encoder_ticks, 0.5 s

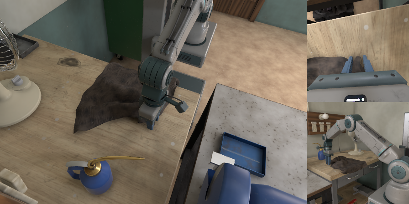R joints 84 47 -10 68 11 66 -91, 76 -638 21, 5 -1 -100, -8 -100 0, 30. Torso joints 330. Camera 162 -979 590, -16 59 -79, 93 36 8
3007,2582,1935,2820,2178,2795,1013,30,330

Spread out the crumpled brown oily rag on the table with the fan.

3007,2582,1935,2819,2178,2796,1013,10,330
